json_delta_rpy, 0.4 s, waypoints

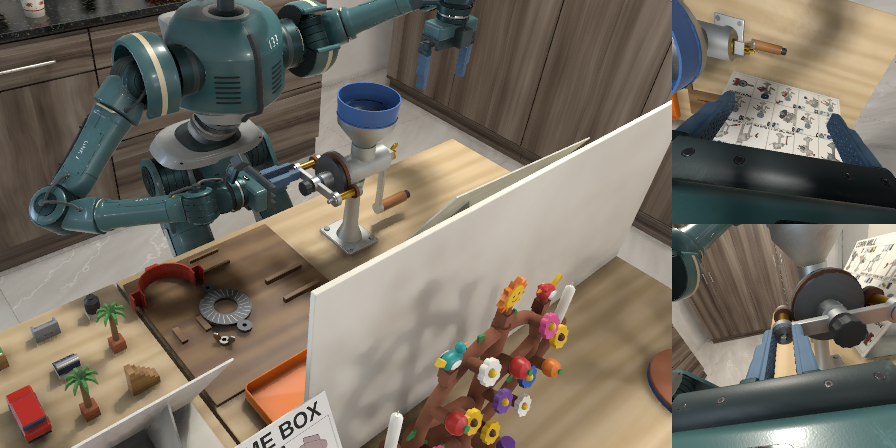R 345 -53 974, 0 100 0, 100 0 1, 20. L 440 264 1150, 0 0 -100, 0 100 0, 110. Base. Camera 1192 -697 1682, -58 54 -62, 64 77 7

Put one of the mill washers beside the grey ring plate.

{"right": {"position": {"x": 0.0, "y": -11.9, "z": 0.0}, "rotation": {"roll": 0.0, "pitch": 0.0, "yaw": -0.1}, "grip": 0.14}, "left": {"position": {"x": 0.1, "y": 0.2, "z": -0.1}}, "base": {"forward": 0.0, "left": 0.1, "turn_left": 0.0}}
